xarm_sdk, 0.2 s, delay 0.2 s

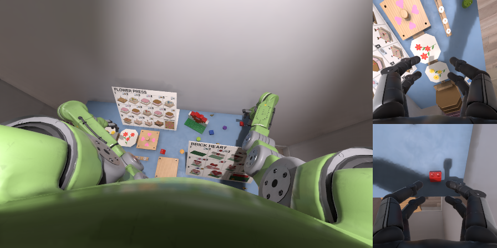R 537 -398 849, -1 0 -100, 100 0 -1, 44, tips 18 -31 146, 18 29 146, -18 29 145, -18 -29 146. L 291 473 992, -1 0 -100, -89 45 0, 58, tips 19 37 146, 18 -37 147, -18 -37 147, -18 37 146. Base. Camera 93 5 1666, 41 4 -91, 11 -99 0
right.set_servo_cartesian([536.5, -398.4, 848.9, -179.4, -0.2, 89.7])
right.set_gripper_position(299)
right.move_thumb(18.4, -31.0, 145.8)
right.move_index(18.4, 29.4, 145.7)
right.move_middle(-18.4, 29.3, 145.4)
right.move_ring(-18.4, -29.2, 145.5)
left.set_servo_cartesian([291.0, 472.5, 991.7, 179.7, -0.2, -116.7])
left.set_gripper_position(389)
left.move_thumb(18.6, 36.7, 146.2)
left.move_index(18.4, -37.0, 146.9)
left.move_middle(-18.4, -37.3, 146.9)
left.move_ring(-18.4, 36.5, 146.0)
base.move(0.0, 0.0, 0.0)

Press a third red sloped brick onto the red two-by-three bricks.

right.set_servo_cartesian([536.3, -400.6, 843.1, -179.7, -0.1, 90.2])
right.set_gripper_position(316)
right.move_thumb(18.3, -31.3, 146.7)
right.move_index(18.4, 31.6, 146.6)
right.move_middle(-18.4, 31.8, 146.3)
right.move_ring(-18.4, -31.7, 146.5)
left.set_servo_cartesian([290.8, 472.9, 991.5, 179.7, -0.3, -116.7])
left.set_gripper_position(387)
left.move_index(18.4, -36.9, 146.9)
left.move_middle(-18.4, -37.2, 147.0)
left.move_ring(-18.4, 36.8, 146.1)
base.move(0.0, -0.1, 0.0)
